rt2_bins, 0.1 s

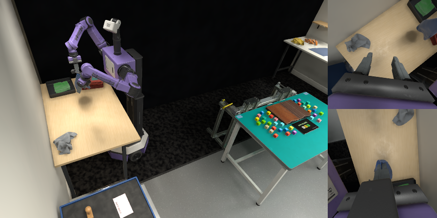R 410 -5 1222, 4 28 -96, 99 -12 0, 2. L 461 245 1219, 24 -33 -91, -80 -60 1, 56. Base. Camera 761 1651 2219, -47 -60 -65, -83 56 8

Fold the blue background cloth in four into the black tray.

0 127 127 129 121 129 128 254 128 129 123 121 122 120 103 128 128 128
